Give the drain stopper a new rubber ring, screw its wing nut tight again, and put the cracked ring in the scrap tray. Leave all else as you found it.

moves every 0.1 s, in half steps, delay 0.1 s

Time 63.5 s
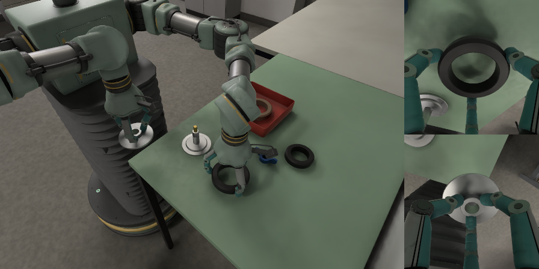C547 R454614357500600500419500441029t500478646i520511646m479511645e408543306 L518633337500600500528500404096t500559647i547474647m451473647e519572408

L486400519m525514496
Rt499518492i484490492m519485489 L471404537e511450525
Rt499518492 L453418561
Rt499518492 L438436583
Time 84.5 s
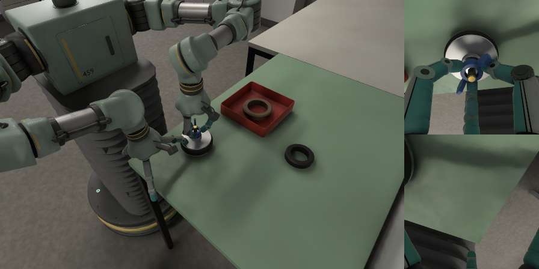C547 R465642349511599506420513441142t500390627i595555629m404555629e408565300 L493627371501600499461500408027t500523645i519489645m482490645e531567430

hold
Rt500510507 Li484510492m517509491
hold
Lt500489496i487508494m513507494
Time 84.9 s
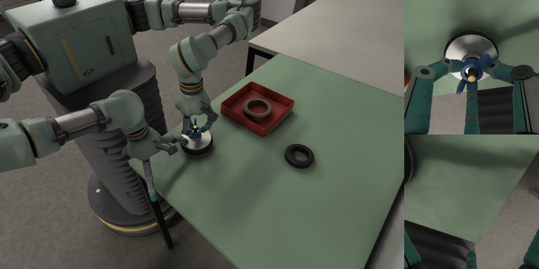C547 R465642349511599506420513441142t500390627i595555629m404555629e408565300 L493627371501600499460500408027t500523645i519489645m482490645e531566430

L497502501t500496498i495503498m504503498
Lt500501500i500499500m499500500
Rt500511507 Lt500502500i501499500m498499500
Lt500503500i502498500m497499500
Lt500504500i503498500m496498500
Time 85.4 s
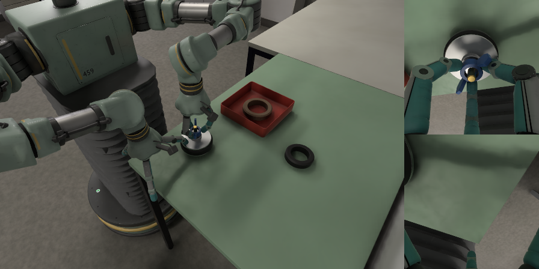C547 R465642349511599507420513441142t500391627i595555629m404555629e408565300 L493627371501600500460500408033t500525646i521488646m480489645e531567430

L499498502t500513501i512493501m488493501
L501496509t500521501i519489501m481488501
L505492518t500526501i523487501m476485501
L508488534t500528500i525486500m475484500
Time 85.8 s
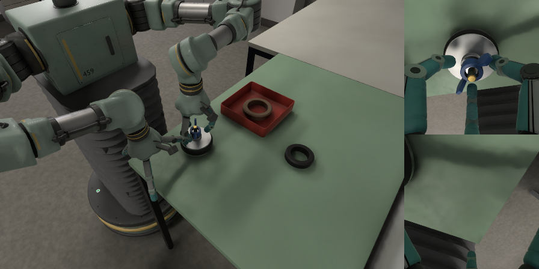C547 R465642349511599507420513441142t500391627i595555629m404555629e408565300 L493627372501600500460500409071t500545647i538478647m463479647e531566431

L511484545t500523500i522487500m477487500
Rt500510507 L511484545t500515500m485491500
L506484542
L494488540
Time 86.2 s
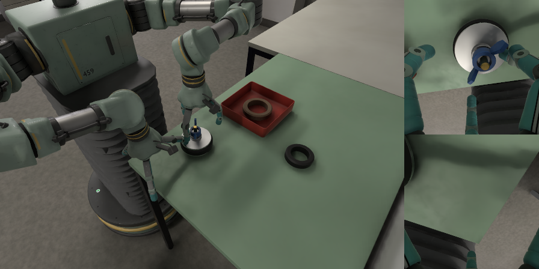C547 R465642349511599506420513441142t500391627i595555629m404555629e408565300 L495625378501600499460500409120t500568647i559466647m441466647e533565437

L484492543
L482498555
L493500567
L516500570
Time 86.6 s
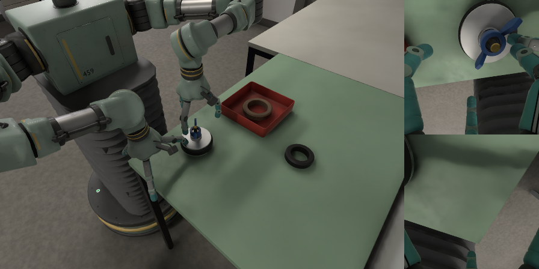C547 R465642349511599507420513441142t500391627i595555629m404555629e408565300 L493624386501600499460500409121t500569647i559466647m441466647e534565442

L536500564
L558498543
Rt500510508 L571500520
L573500489502500501500
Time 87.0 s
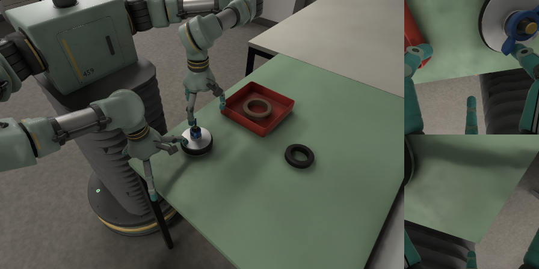C547 R465642349511599506420513441142t500390627i595555629m404555629e408565300 L501624394501600499459500409122t500570647i559465647m441466647e536565454

L566500464t500499500
Rt500511508 L544498441
L520498429
Rt500512508 L487498429
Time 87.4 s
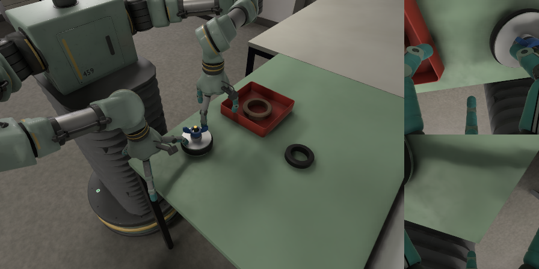C547 R465642349511599506420513441142t500390627i595555629m404555629e408565300 L508624387500600500459500409120t500568647i559465647m441466647e535564451

L461500437
L437500459t500502499e489510436
L426500483t500503499e491514449
Rt500512508 L426498516
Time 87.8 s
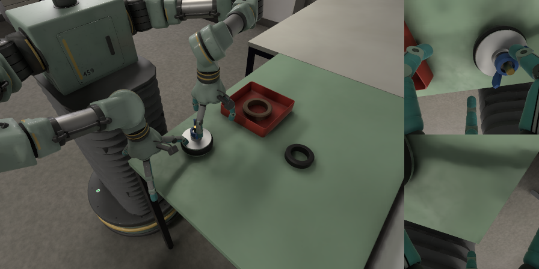C547 R465642349511599507420513441142t500391627i595555629m404555629e408565300 L501625379501600500460501408120t500567647i559465647m441466647e534565441

L434498542t500504499
L459500563
L485500573
L517500572
